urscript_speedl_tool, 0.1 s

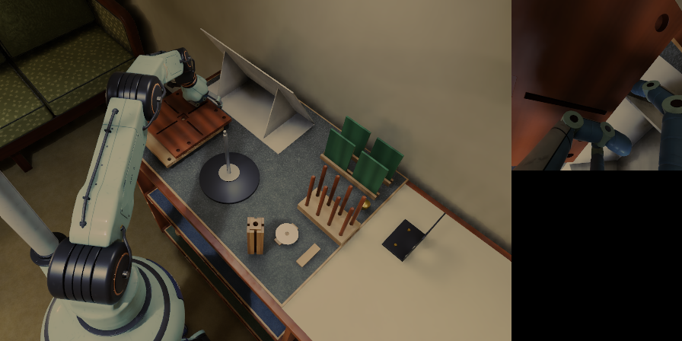R -182 1005 962, 23 95 21, 69 -31 65, 76, tips 0 29 102, 47 28 147, -47 28 147. Base. Camera 1876, 0 83 56, 100 0 0

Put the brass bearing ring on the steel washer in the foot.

speedl(in_tool([0.000, -0.123, -0.040, 0.00, 0.00, 0.00]), a=5)
rq_move(119)
set_thumb([0.000, 0.000, 0.000])
set_index([0.000, 0.000, 0.000])
set_middle([0.000, 0.000, 0.000])
set_base([0.000, 0.000, 0.00])
